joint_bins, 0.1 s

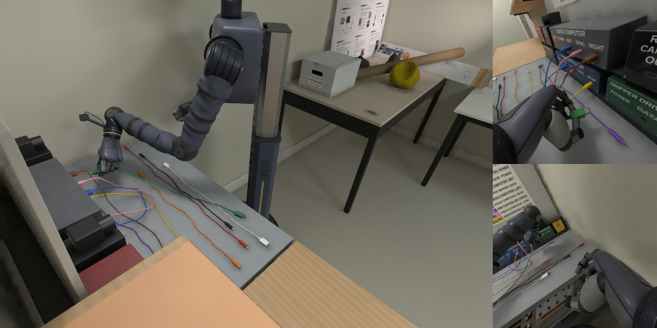R joints -48 18 9 123 89 -45 -15, 254 -146 102, 0 87 -50, 100 0 0, 13, tips 17 27 107, 17 67 108, 6 43 74, -10 40 66, -21 39 59. L joints 20 1 -26 84 -39 -115 134, 518 233 84, 38 25 -89, 43 -90 -6, 5, tips 18 -32 106, 18 -60 108, 6 -44 67, -10 -41 59, -21 -41 53. Torso joints 762. Base. Camera 58 1108 786, -7 -80 -59, -100 4 6

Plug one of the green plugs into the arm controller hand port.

128 128 128 128 128 128 128 35 128 128 128 128 128 128 128 128 128 128 128 128 128 128 128 133 127 133 117 128 129 133 3 128 128 128 128 128 128 128 128 128 128 127 129 128 128 128 128 128 128 128
